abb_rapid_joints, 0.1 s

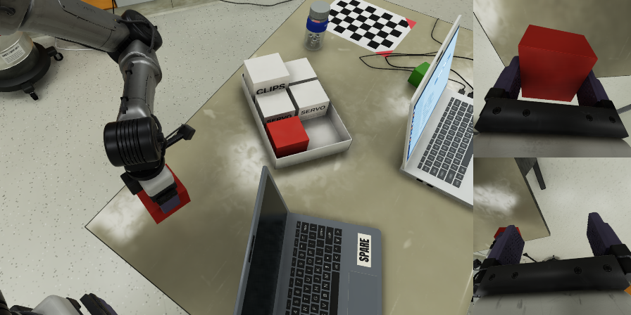R joints 62 3 -64 99 63 -115 83, 444 65 312, 0 0 -100, 0 -100 0, 94. L joints -15 42 -13 137 37 -105 119, 260 295 131, 0 0 -100, 98 -17 0, 77. Torso joints 426. Base. Camera 588 197 735, -37 37 -86, 74 67 -3
T_ROB_R: MoveAbsJ [62.0,3.5,-64.3,98.8,63.1,-115.2,82.7], vmax, fine, tool0;
T_ROB_R: g_MoveTo 94.0;
T_ROB_L: MoveAbsJ [-14.8,42.3,-12.6,137.1,36.8,-104.9,118.6], vmax, fine, tool0;
T_ROB_L: g_MoveTo 77.3;
Set_torso [426.2];
Set_base [0.0,0.0,0.0];

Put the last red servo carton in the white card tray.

T_ROB_L: MoveAbsJ [-14.9,42.6,-12.1,137.0,37.2,-104.8,118.4], vmax, fine, tool0;
T_ROB_L: g_MoveTo 67.6;
Set_base [0.2,-0.1,0.0];
